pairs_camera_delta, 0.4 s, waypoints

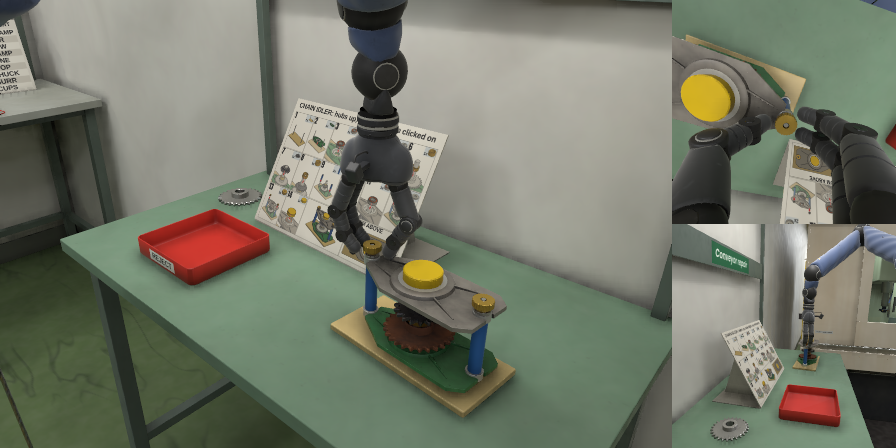R 60 28 870, 0 90 44, -85 -23 48, 32, tips 0 -28 177, 15 27 178, -15 27 178. Base. Camera 562, 0 -90 -44

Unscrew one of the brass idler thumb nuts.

position x=-1 y=+0 z=-1 rotation rx=+0.1 ry=+41.0 rz=+20.0 grip=-1 thumb thumb_x=+0 thumb_y=+0 thumb_z=+0 index index_x=+0 index_y=-1 index_z=+0 middle middle_x=+0 middle_y=-1 middle_z=+0 | base forward=+0 left=+0 turn_left=+0.0
